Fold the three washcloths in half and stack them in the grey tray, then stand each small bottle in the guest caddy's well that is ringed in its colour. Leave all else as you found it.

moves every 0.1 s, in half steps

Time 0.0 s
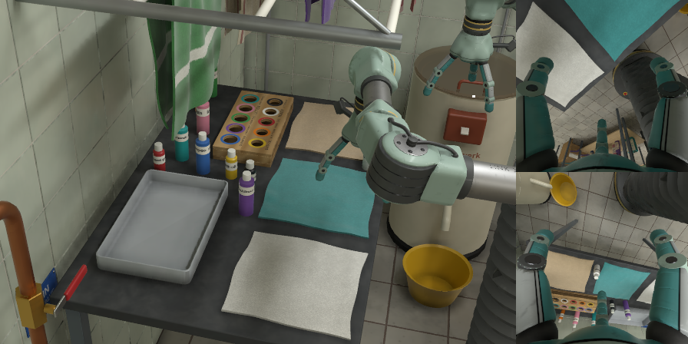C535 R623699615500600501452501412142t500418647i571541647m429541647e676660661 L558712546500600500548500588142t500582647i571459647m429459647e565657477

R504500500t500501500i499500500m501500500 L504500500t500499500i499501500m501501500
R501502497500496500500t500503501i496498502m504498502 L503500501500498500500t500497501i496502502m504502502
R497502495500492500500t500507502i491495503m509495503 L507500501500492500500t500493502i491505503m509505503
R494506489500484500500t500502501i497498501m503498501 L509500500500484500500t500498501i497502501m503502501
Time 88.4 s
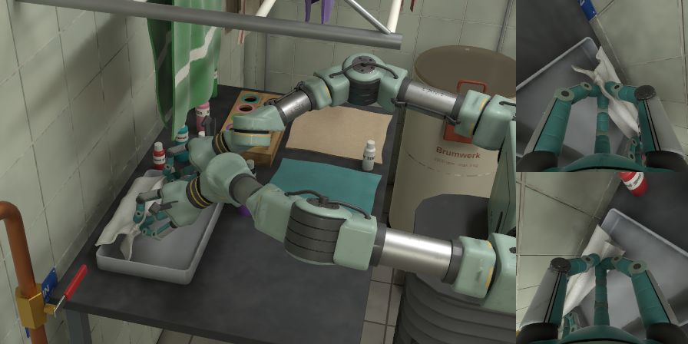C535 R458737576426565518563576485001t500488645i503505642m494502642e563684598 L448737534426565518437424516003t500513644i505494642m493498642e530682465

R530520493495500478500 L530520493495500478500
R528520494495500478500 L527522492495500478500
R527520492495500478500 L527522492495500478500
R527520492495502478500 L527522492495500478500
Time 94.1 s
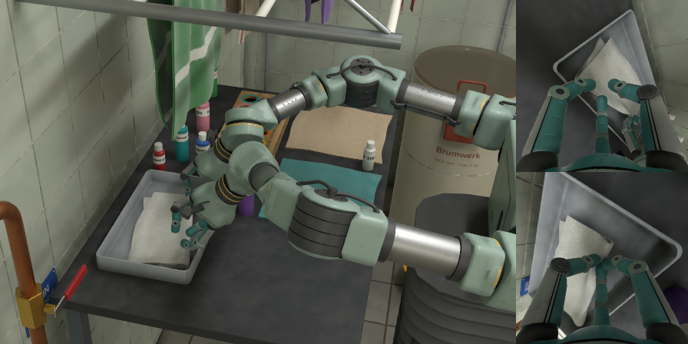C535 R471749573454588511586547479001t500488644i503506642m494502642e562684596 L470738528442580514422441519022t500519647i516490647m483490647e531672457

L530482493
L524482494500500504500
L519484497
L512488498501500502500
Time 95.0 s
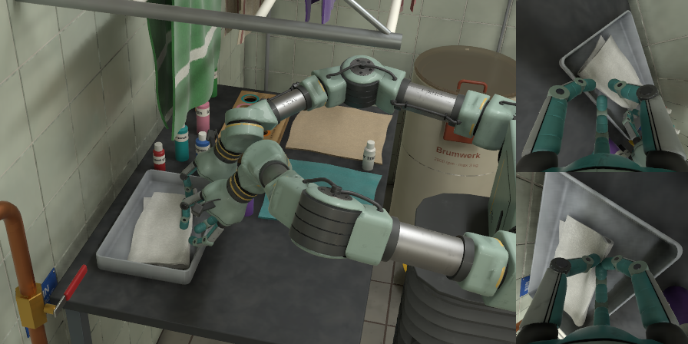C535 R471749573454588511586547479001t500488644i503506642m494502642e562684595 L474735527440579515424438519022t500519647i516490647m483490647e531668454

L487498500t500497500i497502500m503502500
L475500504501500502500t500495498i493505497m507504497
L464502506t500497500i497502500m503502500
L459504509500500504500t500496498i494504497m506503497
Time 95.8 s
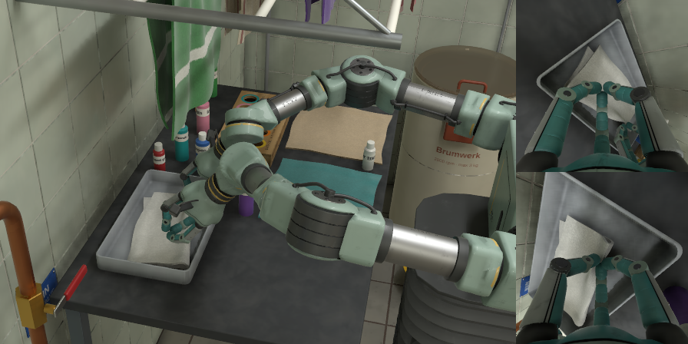C535 R471749573454588511586547479001t500488644i503506642m494502642e562684595 L462738530438577515425437519005t500511646i508495646m491495646e530674459

L461524508t500495497i493504496m507504496
L465530507t500497500i498501500m502501500
L472534506t500497501i498502501m502501501
L476540506i498501501m502501501
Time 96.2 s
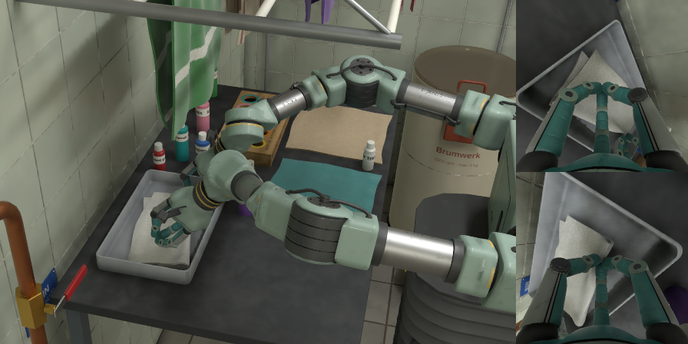C535 R471749573454588511586547479001t500488644i503506642m494502642e562684595 L456743531438577515425436518001t500508647i507496647m492496647e530680463

L480540504t500495500i496502500m504502500
L486536503t500492496i490506494m510505494
L492526502t500483490i479513485m521512485
L497516499t500473482i468519471m532519472
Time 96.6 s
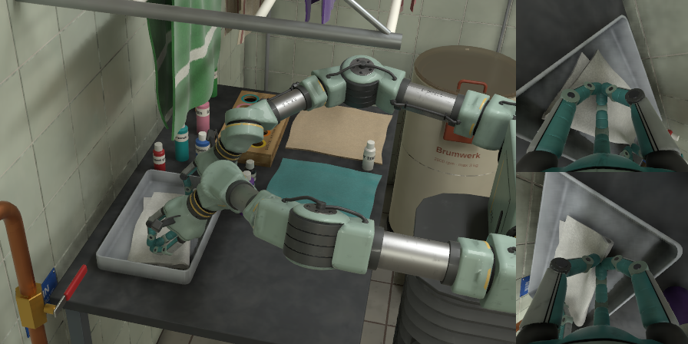C535 R471749573454588511586547479001t500488644i503506642m494502642e562684596 L453749532438577515425436518000t500506647i505496647m494496646e530685466

L499506498t500470478i465521465m535520466
hold
Lm534520466
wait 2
L504500498
L504506498
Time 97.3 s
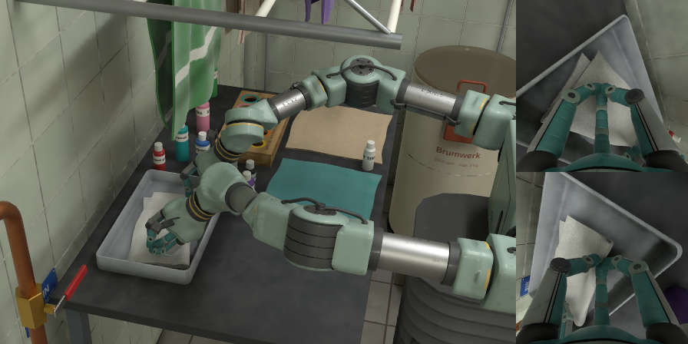C535 R471749573454588511586547479001t500488644i503506642m494502642e562684596 L453749532438577515426436518000t500505646i505497647m495497646e529686466

L504510498
L504514498
L502512499
L502510499
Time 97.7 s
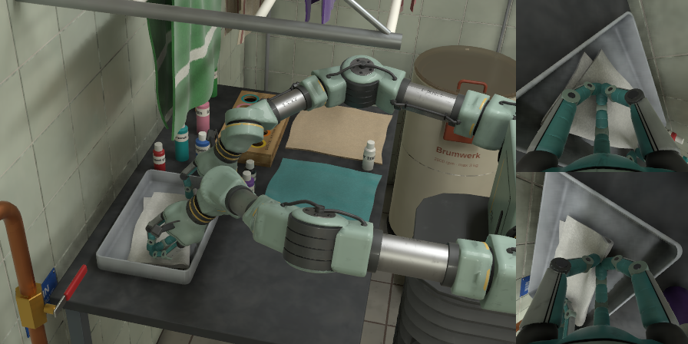C535 R471749573454588511586547479001t500488644i503506642m494502642e562684596 L453752532438577515426436518000t500505646i505497647m495497646e529688467

L504506498
L504506498
hold
Li465520465
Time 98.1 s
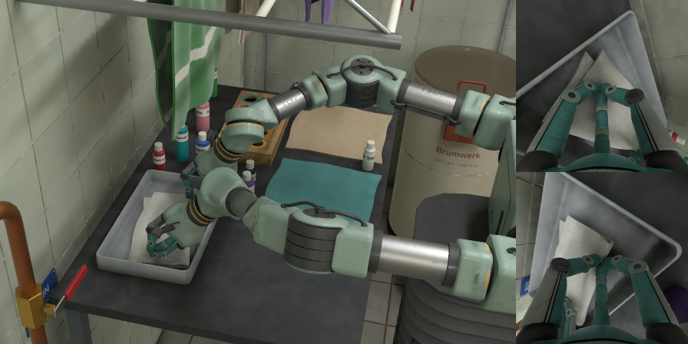C535 R471749573454588511586547479001t500488644i503506642m494502642e562684595 L453752532437576515426435518000t500505646i505497646m495497646e529688467

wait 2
L504502498
L508502498
L510502497
L513502495
L513502495
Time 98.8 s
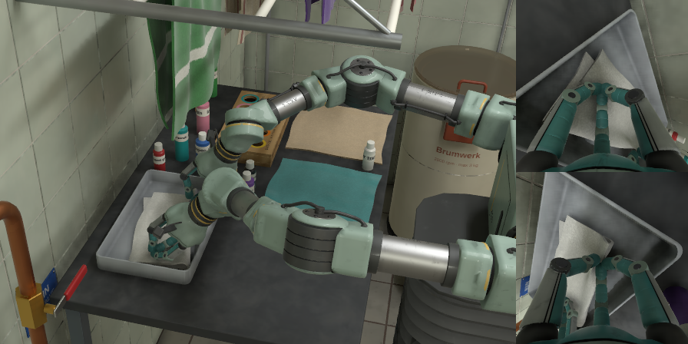C535 R471749573454588511586547479001t500488644i503506642m494502642e562684595 L454752531437576516426435518000t500505646i505497646m495497646e529688466

L515502494
L515502494
L515502494
L513504495
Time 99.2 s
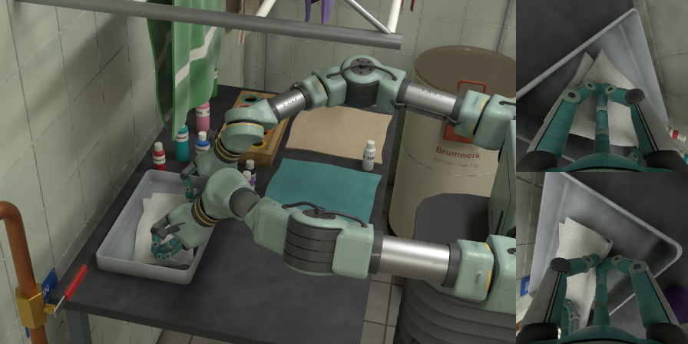C535 R471749573454588511586547479001t500488644i503506642m494502642e562684595 L456752531437576515426435518000t500505646i505497646m495497646e529687464

L513504495
L513504495
L515504494
hold
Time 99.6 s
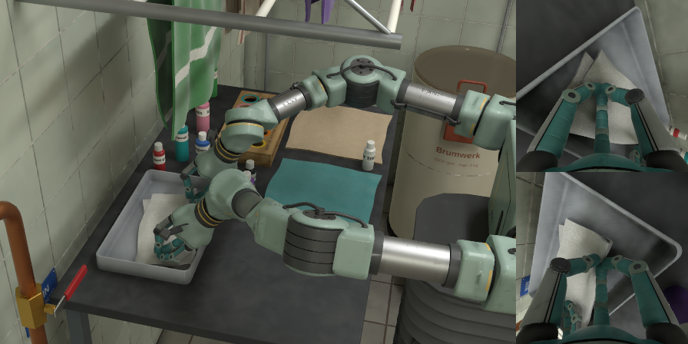C535 R471749573454588511586547479001t500488644i503506642m494502642e562684595 L457752530437576516426435518000t500505646i505497646m495497646e529686463

hold
hold
L505502497
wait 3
L502502499
L494502501
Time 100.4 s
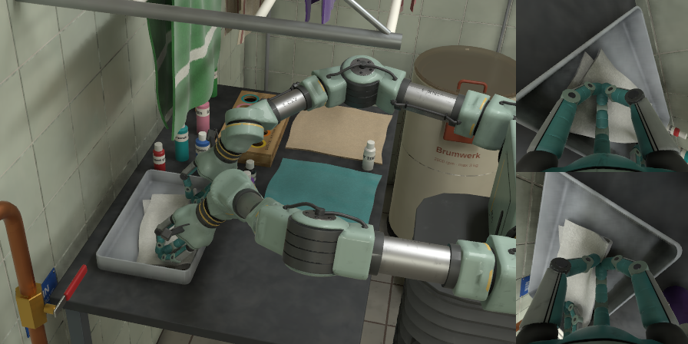C535 R471749573454588511586547479001t500488644i503506642m494502642e562684595 L458752530437576515426435518000t500505646i505497646m495497646e529686463

L488504504
L485502506
L483502507
L483502507
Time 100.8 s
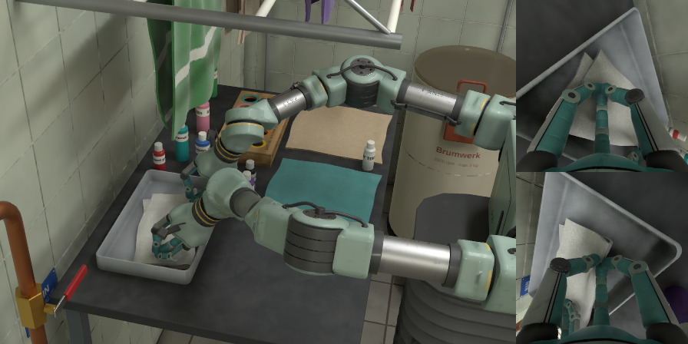C535 R471749573454588511586547479001t500488644i503506642m494502642e562684595 L455752531437577515426436518000t500505646i505497646m495497646e529687465

L483504507
L483504507
L483504507
L481504508
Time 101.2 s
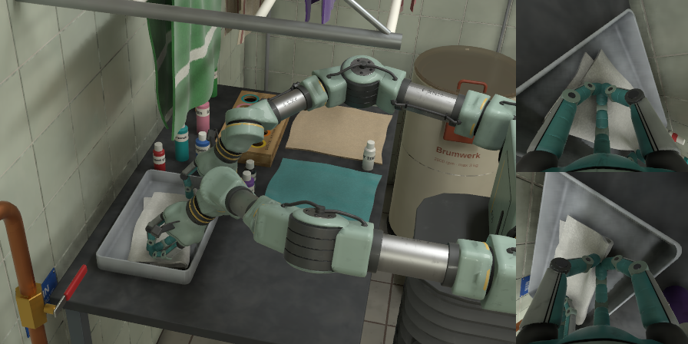C535 R471749573454588511586547479001t500488644i503506642m494502642e562684595 L452752532437577515426436518000t500505646i505497646m495497646e530689468

L481502508
L481502508
L483504507
L484504509
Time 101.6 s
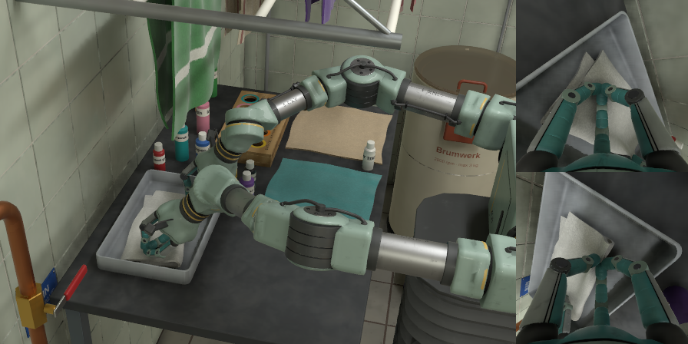C535 R471749573454588511586547479001t500488644i503506642m494502642e562684595 L449752534438577515426436518000t500505646i505497646m495497646e530691472

L483504507
L483502507
L487502505
hold
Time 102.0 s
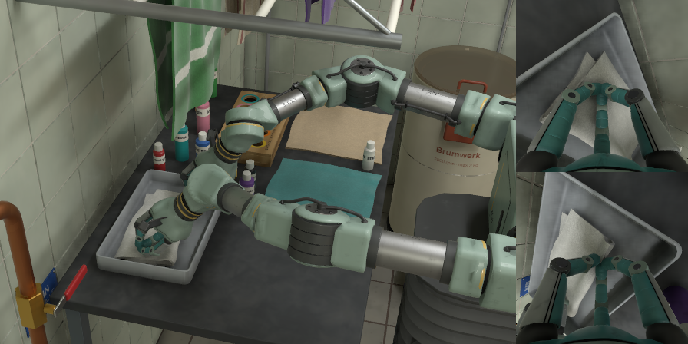C535 R471749573454588511586547479001t500488644i503506642m494502642e562684595 L446752535438577515426436518000t500505646i505497646m495497646e531693476

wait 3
Rt500525484
Rt500519489i483486485m519490485
Rt500504497i500496498m503500498
Rt500493502i512503504m490507504
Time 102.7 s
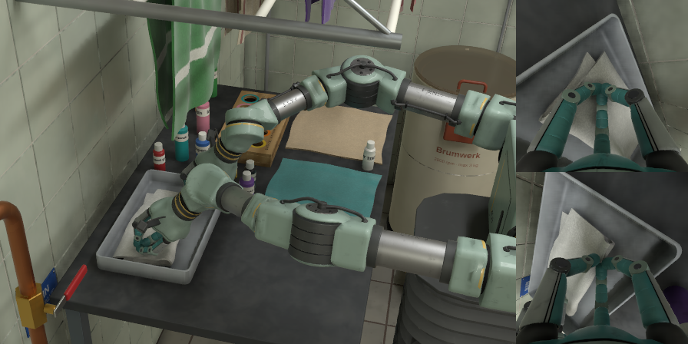C535 R471749573454588511586547479002t500487645i504506642m493503642e562684595 L446752535437577515426436518000t500505646i505497646m495497646e532693477

Rt500492503i515504505m488508505
Rt500491502i515505504m487509505
Rt500496501i506503502m494504502
Rt500499500i501501500m499501500
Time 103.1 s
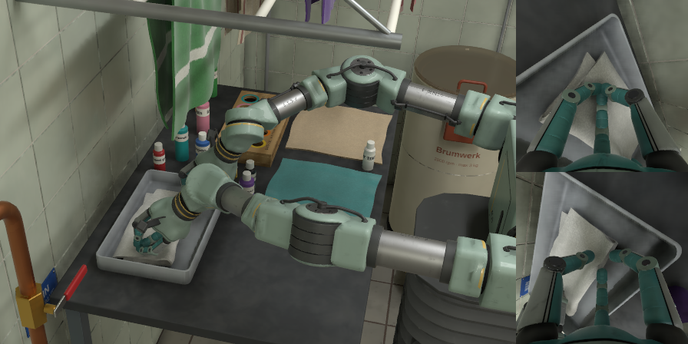C535 R471749573454588511586547479026t500479647i518510647m482511647e562684595 L445752535437577515426436518000t500505646i505497646m495497646e532693477

Rt500501500
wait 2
R504496498 L504498498
R505492497 L504492498499500498500t500472479i466520466m534520467
R507488496501500497500 L505480497498500496500t500478485i473516476m527516477
R511482494t500499500m499500500 L506470499497500495500t500493495i489507492m511506492
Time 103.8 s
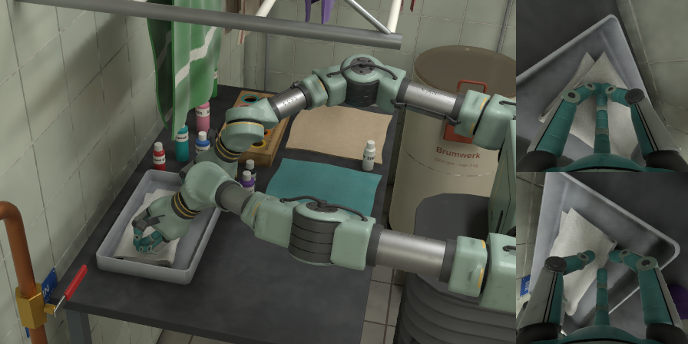C535 R471748573455588511586547479025t500480647i518510647m482510646e562684596 L446751535438577515425437518000t500506646i505497647m495497646e532693477

R512476493 L510458497499500494500t500505500i504498500m497498500
R514470492i501501500 L512452496499500494500m497498500
R513466495499502503500 L517452493t500507500i506496500m494496500
R511464494500502504500t500499500 L520452491498500496500t500504500i504498500m496498500
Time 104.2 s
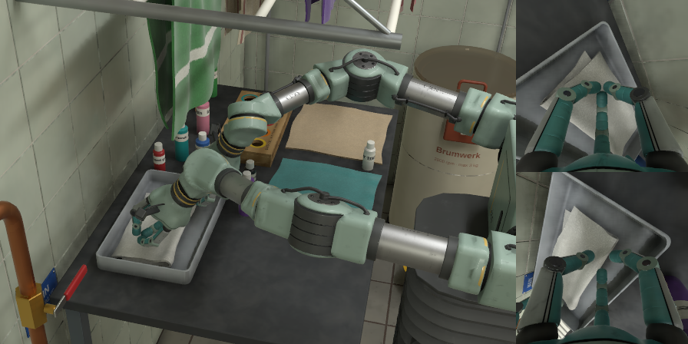C535 R473744572455588511586547479027t500479647i519511647m481511647e563681596 L447744535441579514423439519007t500512646i510494646m490494646e532689477

R508462493501500506500 L527458490498500496500t500506500i505497500m494497500
R506460494501500506500m499501500 L531458490499500494500i504498500
R506460494501500506500 L533462489t500505500i505497500m495497500
R506460494501500506500 L534462486500498496500t500504500
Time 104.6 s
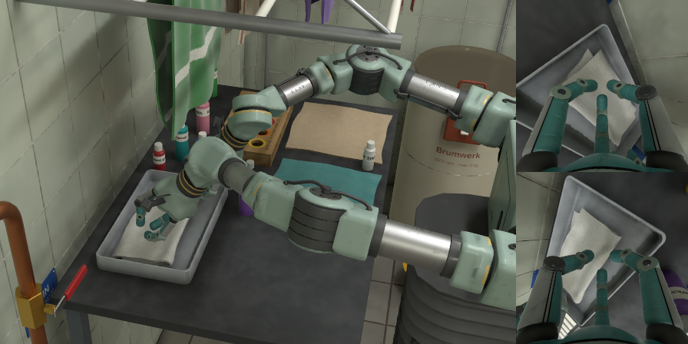C535 R474739571452587512584550479028t500478647i519511647m481511647e564677598 L451738534443581514421441519019t500518646i515491646m485491646e531682473

R507460492502500508500 L535464488500500496500t500504500i504498500m496498500
R507460492t500499500i501501500 L534464486498500496500t500504500i504498500m496498500
R510462493503500505500 L535464488497500495500t500503500i504498500
R508462493503500505500t500498500i502501500m499501500 L535464488t500503500i504498500m497498500
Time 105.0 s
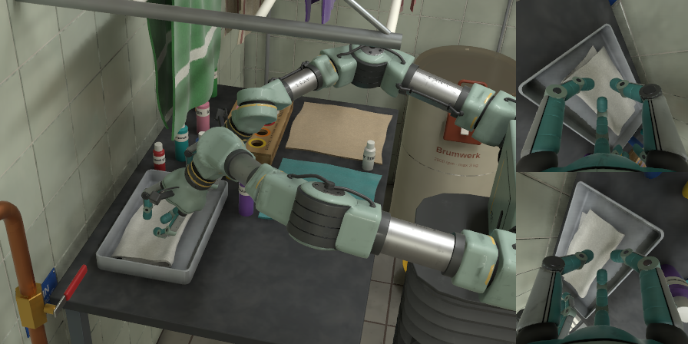C535 R474733570449585513582553480030t500477647i520512647m480511647e565674599 L456733532445582513420443520028t500522646i519489646m481489646e531677468

R511462492 L535466488500500496500
R513462491t500498500i502501500m498501500 L536466487500500496500t500503500i502498500m497498500
R517462489500500500500 L536466487i501499500
R518462488t500498500i502501500m498501500 L536466487500500496500t500502500i502499500
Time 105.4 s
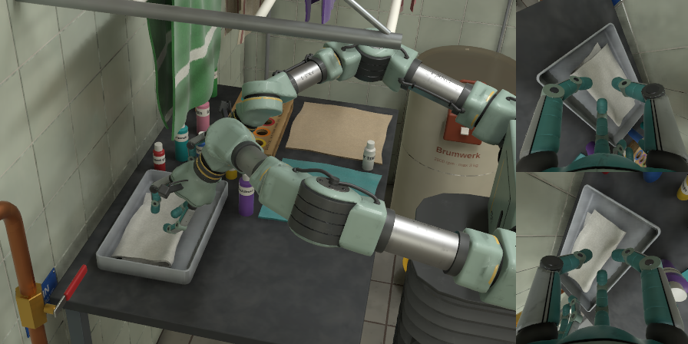C535 R476727569448584513582554480034t500475647i522513647m479512647e566670599 L461728530446583513419445520035t500525646i522487646m478487646e532671464

R523464488499500498500m498501500 L537468489
R525464487t500498500i502501500m498501500 L537468489t500502500i502499500m498499500
R526466486 L536470487498500496500
R525470487499500498500m499501500 L535472488
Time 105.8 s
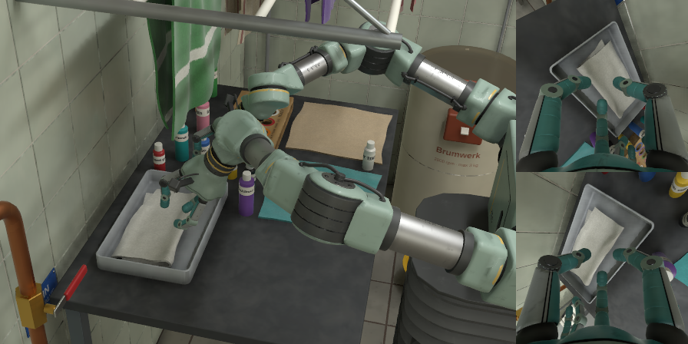C535 R480722567448584513582554480038t500473647i523514647m477514647e568666600 L467724529447584512418446520039t500527646i524486646m476487646e532666460

R520474487 L529478491
R516482491 L521484493
R511488494 L513490495
R507492496 L508494498
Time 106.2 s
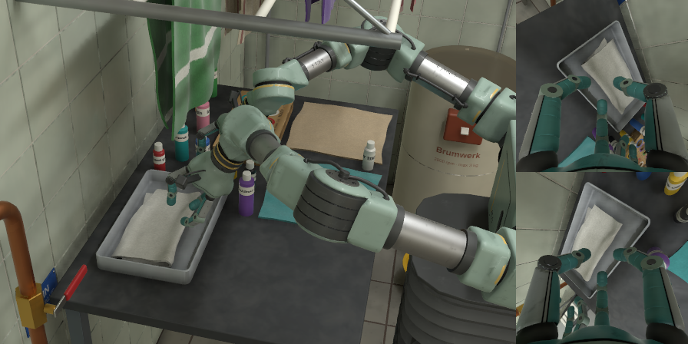C535 R482719566449585513582553480039t500473647i524514647m476514647e569664600 L470721528448585512418447520039t500528646i524486646m476486646e533664458

hold
hold
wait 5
R509496500499500498500t500499500i501500500m499500500 L512494501501500497500t500501500i501499500
R518496499500500496500t500498500i502501500 L521492500500500496500t500502500m499499500
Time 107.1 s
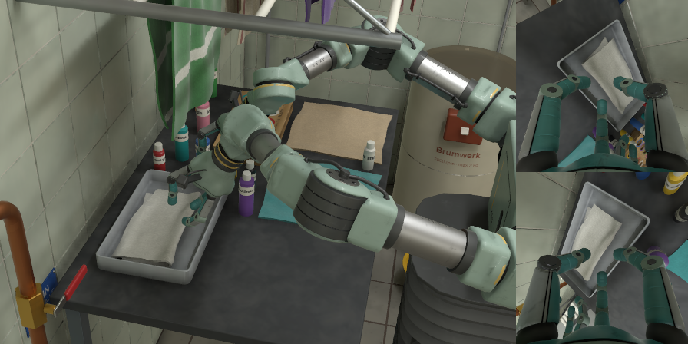C535 R482719566449585513583552480040t500472647i524514647m476514647e569663600 L471721528449585512417447520040t500528646i524486646m476486646e533663458

R533494502498500492500 L538488502498500492500i501499500
R548492504497500490500t500498500i502501500m498501500 L554486503498500488500t500502500i502499500m498499500
R561492508497500486500 L566484505497500486500
R568492508496500484500t500498500i502501500m498501500 L575484507496500484500t500502500i502499500m498499500
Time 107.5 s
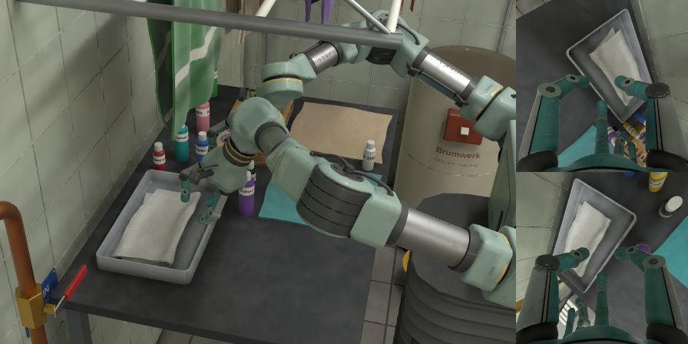C535 R490719566454588511586547479044t500470647i526515647m474515647e572661603 L479720529454588511414453521044t500530646i526485646m474485646e534661458

R573492513495500482500 L579486512495500482500
R572494516495500482500t500498500i502501500m498501500 L581488515497500481500t500502500i502499500m498499500
R574494519497500481500 L580492518496500480500
R573496522496500480500m498501500 L579492521496500480500m498499500
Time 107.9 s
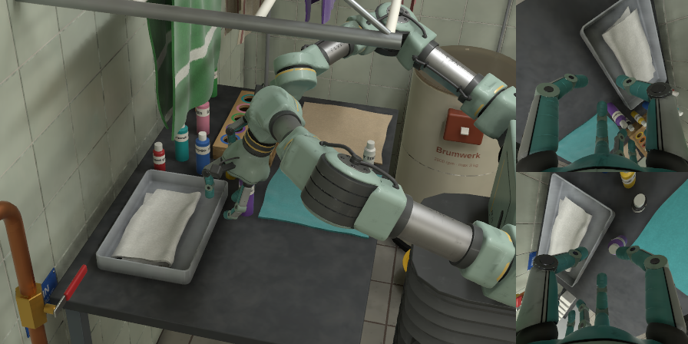C535 R501718569463592509590539478048t500468647i528516647m472516647e577659608 L491718531463593509410462522048t500532646i528484647m472484646e536657459

R573496526496500480500 L577494524496500480500t500501500
R573500529495500478500 L576496527496500480500
R572502532496500480500 L576500531496500480500
R571506534495500478500 L574504535496500480500
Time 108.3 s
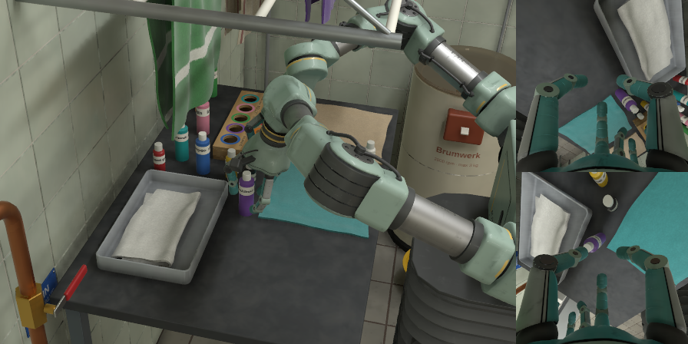C535 R513719574473596507593528477049t500468647i528516647m471516647e582658614 L504718536474596507406473522050t500533646i528484647m471484646e537655463

R570510537495500478500 L572510536496500480500
R568514538496500480500 L568514538496500480500
R568518541496500480500e534506534 L566518542496500480500
R563520541495500482500e533508532 L564520543496500480500
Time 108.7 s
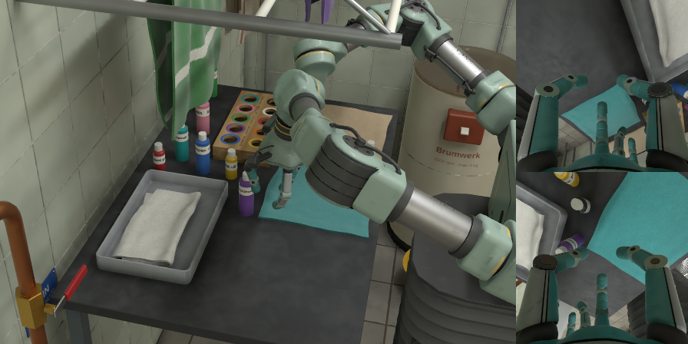C535 R524721580484599504596516477049t500468647i528516647m471516647e588658620 L515721542484599504404484523050t500533646i528484647m471484646e538656470

R560520540495500482500 L560522543495500482500
R555520538495500482500 L553522539495500482500
R545516533497500486500 L542518532497500486500
R531512524499500489500 L531514524499500489500
